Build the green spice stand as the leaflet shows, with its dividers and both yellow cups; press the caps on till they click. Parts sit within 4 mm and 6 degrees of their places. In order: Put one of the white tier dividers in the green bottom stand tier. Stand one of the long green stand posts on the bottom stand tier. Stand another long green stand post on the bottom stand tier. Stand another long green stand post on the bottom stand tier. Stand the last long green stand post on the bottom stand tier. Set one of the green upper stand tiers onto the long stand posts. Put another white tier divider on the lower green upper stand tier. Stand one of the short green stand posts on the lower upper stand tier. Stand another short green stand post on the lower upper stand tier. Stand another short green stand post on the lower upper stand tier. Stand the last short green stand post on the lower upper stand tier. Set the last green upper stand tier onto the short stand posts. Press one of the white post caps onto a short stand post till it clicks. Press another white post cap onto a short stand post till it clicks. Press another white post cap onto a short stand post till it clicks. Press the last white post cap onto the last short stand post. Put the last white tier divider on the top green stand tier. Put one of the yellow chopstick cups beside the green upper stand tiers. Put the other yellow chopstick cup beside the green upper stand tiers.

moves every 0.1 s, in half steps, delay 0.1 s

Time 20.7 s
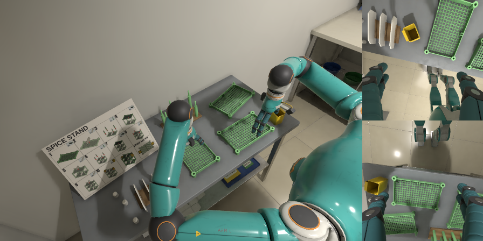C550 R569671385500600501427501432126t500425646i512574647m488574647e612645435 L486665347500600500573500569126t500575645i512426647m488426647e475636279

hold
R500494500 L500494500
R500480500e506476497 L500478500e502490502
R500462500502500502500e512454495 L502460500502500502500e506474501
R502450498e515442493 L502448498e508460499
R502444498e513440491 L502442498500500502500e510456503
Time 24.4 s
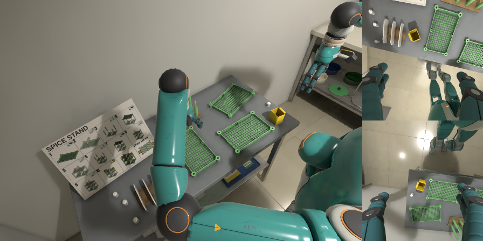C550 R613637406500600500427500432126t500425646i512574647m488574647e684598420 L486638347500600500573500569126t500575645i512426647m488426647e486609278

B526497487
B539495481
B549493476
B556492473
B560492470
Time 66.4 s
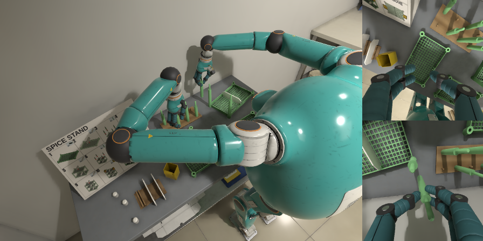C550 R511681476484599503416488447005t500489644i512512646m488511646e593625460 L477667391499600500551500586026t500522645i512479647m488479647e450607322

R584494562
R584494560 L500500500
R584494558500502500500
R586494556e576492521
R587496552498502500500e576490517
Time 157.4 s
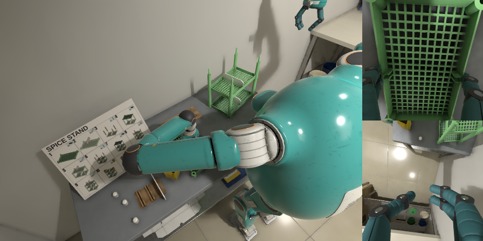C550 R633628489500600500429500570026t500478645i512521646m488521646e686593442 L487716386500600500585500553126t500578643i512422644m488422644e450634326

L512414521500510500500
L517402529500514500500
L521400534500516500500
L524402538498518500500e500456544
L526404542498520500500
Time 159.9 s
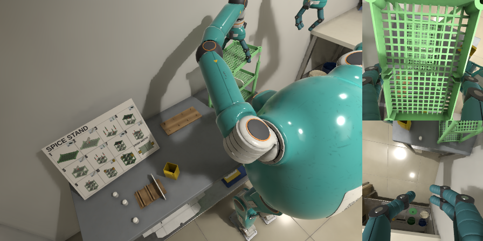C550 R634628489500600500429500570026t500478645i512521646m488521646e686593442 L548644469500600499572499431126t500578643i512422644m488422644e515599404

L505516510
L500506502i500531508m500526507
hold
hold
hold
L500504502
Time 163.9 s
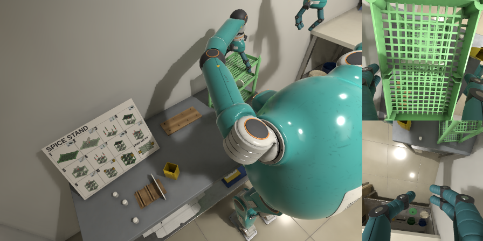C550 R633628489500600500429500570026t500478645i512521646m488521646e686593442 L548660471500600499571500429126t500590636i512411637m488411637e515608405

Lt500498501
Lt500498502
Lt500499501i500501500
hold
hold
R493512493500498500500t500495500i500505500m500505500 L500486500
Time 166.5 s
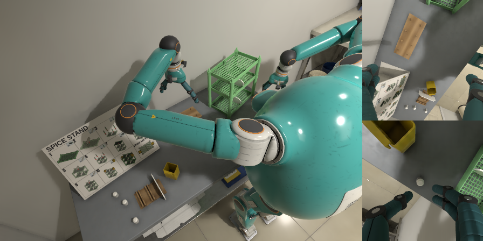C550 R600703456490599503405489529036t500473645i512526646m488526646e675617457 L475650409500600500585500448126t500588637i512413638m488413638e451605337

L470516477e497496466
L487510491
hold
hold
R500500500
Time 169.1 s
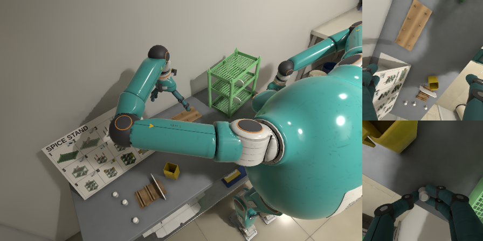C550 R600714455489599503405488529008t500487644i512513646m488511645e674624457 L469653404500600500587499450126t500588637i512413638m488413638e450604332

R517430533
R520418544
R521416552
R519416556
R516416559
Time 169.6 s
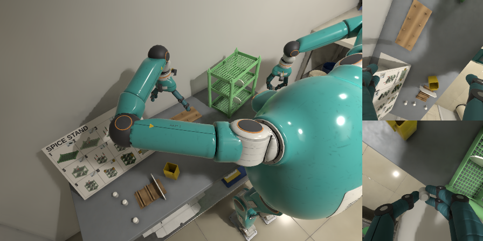C550 R605692467489599503405488529008t500487644i512513646m488511645e681609452 L469653404500600500587499450126t500588637i512413638m488413638e450604332

R508416560
R502414560
R491416559498498498500m500488496e485478507
R481418556
R465420556
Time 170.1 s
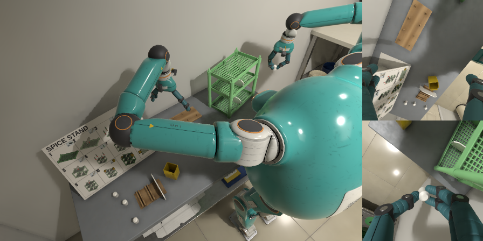C550 R605671481489599502405488528008t500487644i512513646m488511645e680603451 L469653404500600500587500450126t500588637i512413638m488413638e450604332

R453426551m500488495 L500502500
R438432544500498500500t500520490i500481492m500486494
R425440539t500517492i500483493m500488495
R415452534500500500500t500519491i500482492m500487494
R410458529500500500500t500517492i500483493m500488495
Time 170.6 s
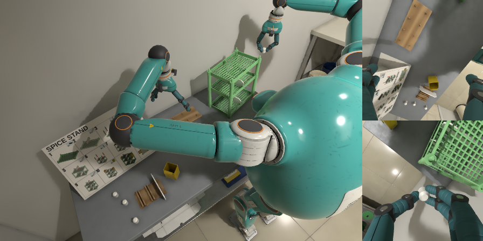C550 R587651495488599501404489527008t500487644i512513646m488511645e660603462 L469653404500600500587499450126t500588637i512413638m488413638e450604332

R406464527e400490527
R406470527500498500500e398488522
R408478529500498500500t500519490i500482492m500487494
R418492528
R444500523500500500500t500518491i500483492m500488495
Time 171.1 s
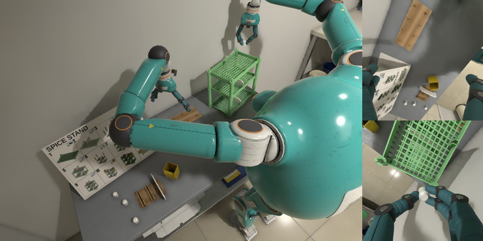C550 R564644502489599499404489526008t500487644i512513646m488511645e637601468 L469653404501600499587499450126t500588637i512413638m488413638e450605332

R473512515t500520490i500481491m500486494
R493512507t500519490m500487494
Rt500517492i500483493m500489495
R500500500
hold
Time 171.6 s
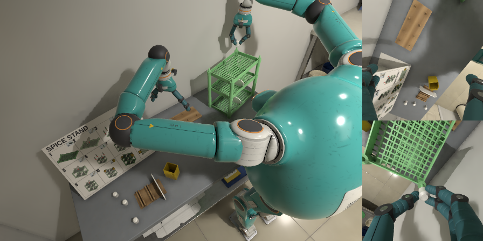C550 R559645505489599499404489526008t500487644i512513646m488511645e628602468 L469653404500600500587499450126t500588637i512413638m488413638e450604332

hold
R500504498502500500500
R500508496504500502500
R499512494504500502500
R498510496
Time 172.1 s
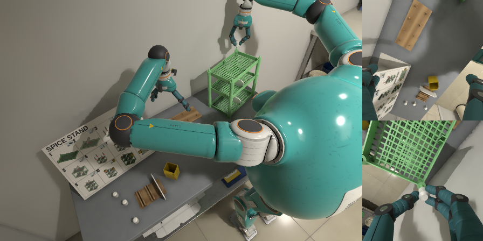C550 R558647504488599502404488526008t500487644i512513646m488511645e629603468 L469653404501600500587499450126t500588637i512413638m488413638e450604332

R498512498502500500500
R500512498
R502512500
R500510500
R500512500
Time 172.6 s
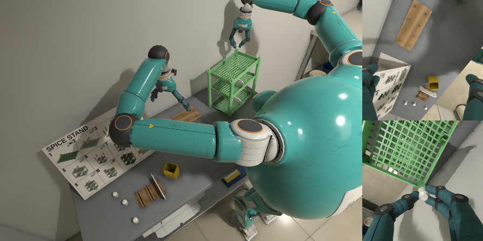C550 R558650504488599502404488526008t500487644i512513646m488511645e630604469 L469653404500600500587499450126t500588637i512413638m488413638e450604332

R500512500
R500512500
R500512500
R500512500
R500510500
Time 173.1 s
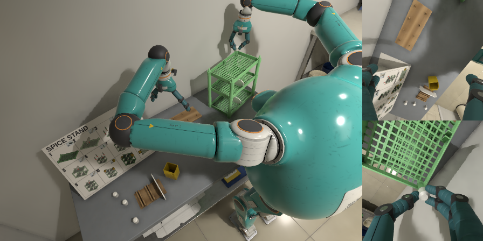C550 R558653504488599503404488526008t500487644i512513646m488511645e630606469 L469653404500600500587499450126t500588637i512413638m488413638e450604332

R500508500t500519491i500482492m500488495
Rt500521489i500480490m500485494
R500504500t500524486i500477488m500483492
R498500500t500525486i500476488m500482492
hold
hold
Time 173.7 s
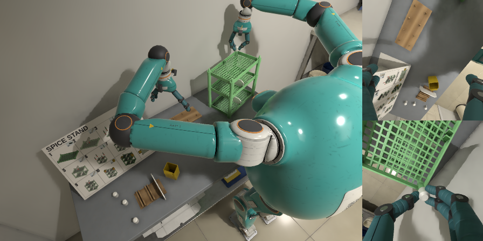C550 R558653504488599502404488526007t500488644i512513646m488510645e630606469 L469653404501600500587499450126t500588637i512413638m488413638e450604332

Rt500522488i500479489m500485493
Rt500518492i500482492m500489495
Rt500513494i500486494m500492497
Rt500505498i500494498m500497499
Rt500500499i500501500m500501500
R498500500t500499500i500502500m500501500
Rt500498500i500503500m500502500
R500498500t500497500i500503500m500503500
R500496500t500498500
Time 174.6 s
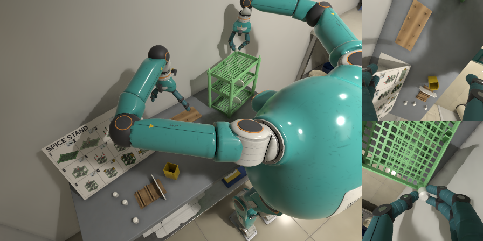C550 R558653504488599502404488526012t500485644i512515646m488513646e630606469 L469653404500600500587499450126t500588637i512413638m488413638e450604332

R500496500t500495500i500505500m500508500
R500498500t500494501
Rt500496501m500506501
Rt500498501
hold
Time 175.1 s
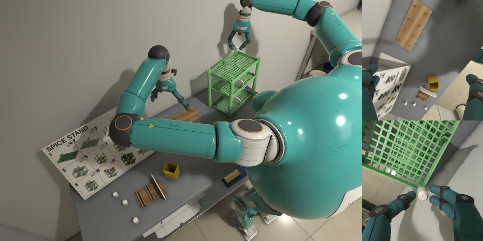C550 R558652504488599502404488526027t500477645i512521646m488522647e630606469 L469653404500600500587499450126t500588637i512413638m488413638e450604332

Rt500499500
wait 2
R500486500 L489502491500498500500t500493505i500506504m500507505
R502470498i500501500 L478506478500494500500t500489507i500510507m500512507
R515450487e514470495 L460518458500488502500t500488507i500510507m500512507
R534438473500500498500 L446530443500484502500t500489504i500511505m500512504
R554436455499500494500 L438538434500482504500t500491502i500512503m500510502
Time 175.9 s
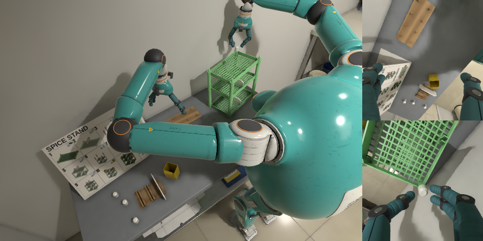C550 R559646503488599502404488526028t500477645i512522646m488522647e631602468 L464655399500600500589500454126t500579643i512421644m488422644e450604326

R565448444499500492500 L435542430498480504500i500511501m500512501
R571454439497500492500 L433544430498478504500i500513500m500513500
R570458435497500490500 L433546432500476504500t500497500i500512500m500512500
R566460438497500490500e556472479 L433548432500476504500t500491500i500512500m500512500
R563466444497500490500 L433546430500476504500t500490500i500512500m500512500
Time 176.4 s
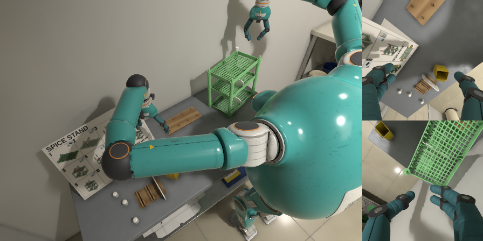C550 R576632487495600502404494526028t500477645i512522646m488522647e647595464 L446667380497600499596503473111t500569645i512440646m488441646e453603306

R547484461 L433546432500476504500t500490500i500512500m500512500
R528502479498500496500 L435548432500476504500t500491500i500512500m500512500
R513504493 L434546434501476506500t500491500i500512500m500512500
L431544432501476506500t500491500i500512500m500512500
L431546432500476504500t500490500i500512500m500512500
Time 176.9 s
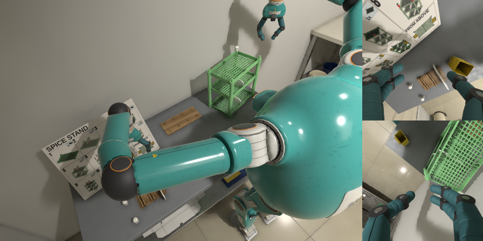C550 R587628478499600501404499526028t500477645i512522646m488522647e656592461 L427680361494600498600506496079t500554646i512458647m488459646e457601295

L432548434500478504500t500490500i500512500m500512500
L430546436502480504500t500490500i500505500m500505500
L432548436502480504500t500490500i500505500m500505500
L436552442500484504500t500488500i500504500
L443552449500488504500t500488500m500502500
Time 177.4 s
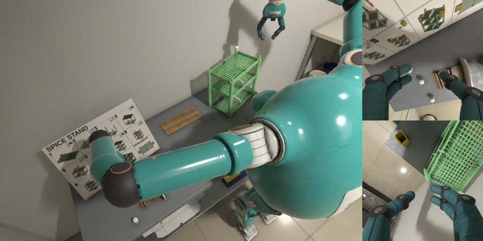C550 R587628478499600501404499526028t500477645i512522646m488522647e656592461 L406694341491600498598509518049t500538646i512471647m488473647e457604293

L461542466500492504500t500497499i500504499m500504499
L480532482500494502500t500488497i500511498m500510498
L493516495t500496500i500502500m500502500
Lt500488498i500506499m500506499
L500500500t500502501i500494501m500494501
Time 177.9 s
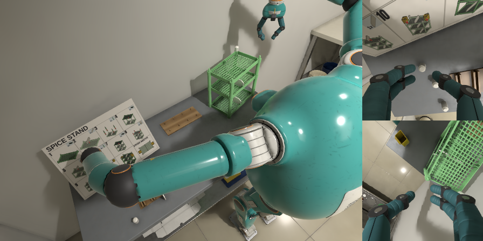C550 R587628478499600501404499526028t500477645i512522646m488522647e656592461 L399703335490599497597511524029t500525645i512479646m488479646e455608295

Li500495501m500495501
L500502498
L499512494e498500504
L497528490500502500500e499504506
L497544486
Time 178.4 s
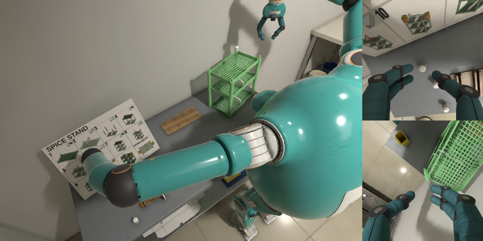C550 R587628478500600500404499526028t500477645i512522646m488522647e656592461 L399705334489599497597511523035t500527645i512474647m488475647e455609296

R500498500500500500500 L497550486t500497500i500504500m500504500
L501554488500500500500t500489500i500512500m500512500
L498536498500500502500t500489500i500512500m500512500
R500498500 L500518500t500489500i500512500m500512500
L502506500t500497499i500504499m500503499
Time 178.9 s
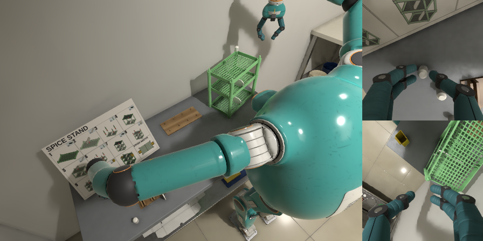C550 R587628478500600500404500526028t500477645i512522646m488522647e656592461 L398717332489599497597511523015t500517645i512484647m488484647e454614298

Lt500488495i500510496m500510496
Lt500477488i500517491m500518491
Lt500472484i500521489m500523489
hold
Li500521490m500522489
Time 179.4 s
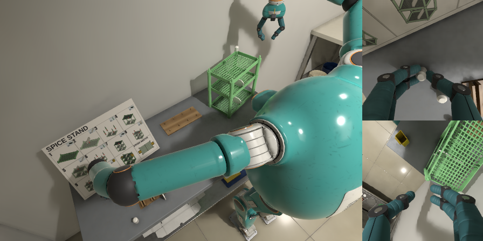C550 R587628478500600500404500526028t500477645i512522646m488522647e656592461 L398717332489599497597512523007t500512644i512489645m488488646e454614298

hold
Lt500475486
hold
L500498500
L502486504
L507472509
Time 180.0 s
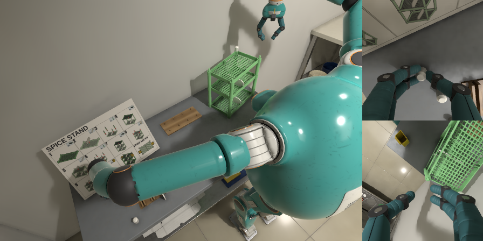C550 R587628478500600500404500526028t500477645i512522646m488522647e656592461 L398716332489599497597512523007t500512643i512489645m488488646e454614297

L525460528500502500500
L545454550
L558454565500502500500
R500500500 L563456572500502500500
L565460572500502500500
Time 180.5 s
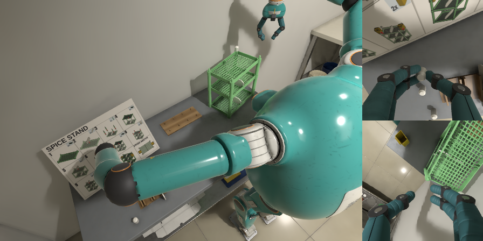C550 R587628478500600500404500526028t500477645i512522646m488522647e656592461 L411704346488599498597512521007t500512643i512489645m488488646e455607295

L565460574500504500500
L565460574
L567460574500502498500
L567462574500502498500
L565462572500504498500
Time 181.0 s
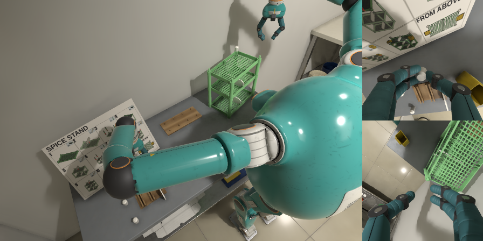C550 R587628478500600500404500526028t500477645i512522646m488522647e656592461 L429693366488599498597512519007t500512643i512489645m488488646e454606300

L567460572e488502539
L567460572500502500500
L567460572500504500500
L567460572
L565458572500504500500
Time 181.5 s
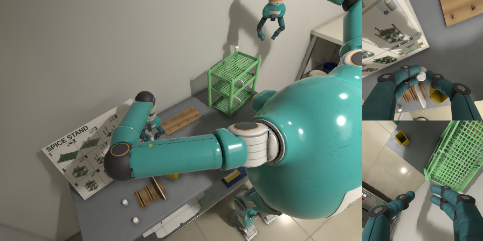C550 R587628478500600500404500526028t500477645i512522646m488522647e656592461 L448682386488599499598512516007t500512643i512489645m488488646e450609313

L565458572
L567458572500504500500
L567458572
L567458572500504498500
L567458572
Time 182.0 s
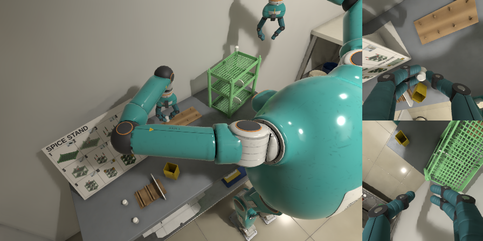C550 R587628478500600500404500526028t500477645i512522646m488522647e656592461 L466670406488599499599512512007t500512643i512489645m488488646e450611335

L565456572500504500500e516488589
L567456570500504500500e522484588
L567458570502504500500e528486588
L567458572502504500500
L565458570500504500500m500523488
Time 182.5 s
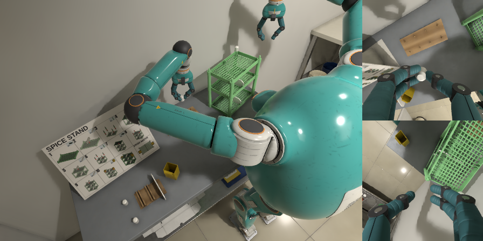C550 R587628478500600500404500526028t500477645i512522646m488522647e656592461 L483659423488599500599512509007t500512643i512489645m488488646e455608355

L567458572500504500500
L567460572502506500500
L567462572502506500500e563458572
L567464574500506500500e571454570
L567468576502506500500
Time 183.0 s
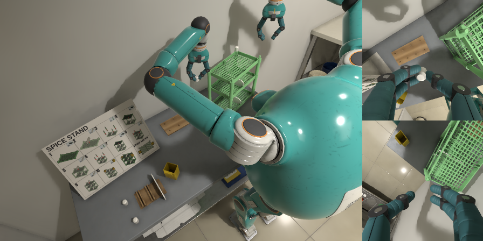C550 R587628478500600500404500526028t500477645i512522646m488522647e656592461 L503647446488599500599512504007t500512643i512489645m488488645e473598381

L565482574502506500500
L557488569502506500500
L539502549
L523514528
L507512511502502502500
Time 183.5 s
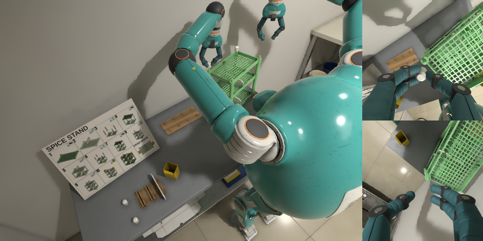C550 R587628478500600500404500526028t500477645i512522646m488522647e656592461 L517645461488599501599512500007t500512643i512489645m488488645e490598394

L500504502
hold
hold
hold
L498504504
L497508506
